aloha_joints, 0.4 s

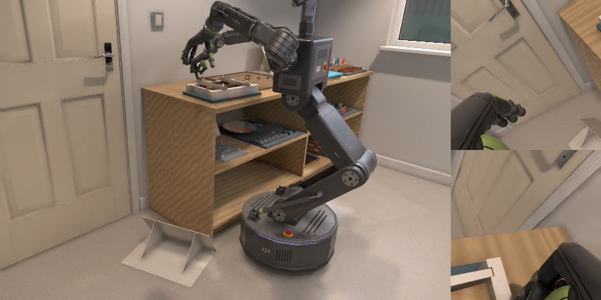R joints 103 11 -106 74 84 -51 40, 593 51 914, -1 0 -100, 87 49 0, 0, tips 21 44 80, 18 45 123, 6 44 75, -10 40 66, -22 38 60. L joints 67 121 -38 126 110 -72 15, 283 433 1057, 0 0 -100, -100 0 0, 96, tips 15 12 123, 21 -106 124, 4 -106 125, -13 -107 122, -28 -104 102. Torso joints 324. Base. Camera -585 1580 1254, 50 -78 -37, -83 -55 3
[1.166, 2.110, -0.667, 2.193, 1.912, -1.250, 0.256, 1.00, 0.015, 0.012, 0.123, 0.021, -0.106, 0.124, 0.004, -0.106, 0.125, -0.013, -0.107, 0.122, -0.028, -0.104, 0.102, 1.799, 0.186, -1.842, 1.283, 1.459, -0.884, 0.703, 0.00, 0.021, 0.044, 0.080, 0.018, 0.045, 0.123, 0.006, 0.044, 0.075, -0.010, 0.040, 0.066, -0.022, 0.038, 0.060, 0.324, 0.000, 0.000, 0.000]

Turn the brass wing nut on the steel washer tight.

[1.164, 2.108, -0.660, 2.194, 1.914, -1.255, 0.259, 1.00, 0.015, 0.012, 0.123, 0.021, -0.106, 0.124, 0.004, -0.106, 0.125, -0.013, -0.107, 0.122, -0.028, -0.104, 0.102, 1.815, 0.267, -1.864, 1.345, 1.467, -0.862, 0.682, 0.00, 0.021, 0.044, 0.080, 0.017, 0.051, 0.125, 0.006, 0.043, 0.075, -0.010, 0.040, 0.066, -0.022, 0.038, 0.061, 0.323, 0.000, 0.000, 0.001]
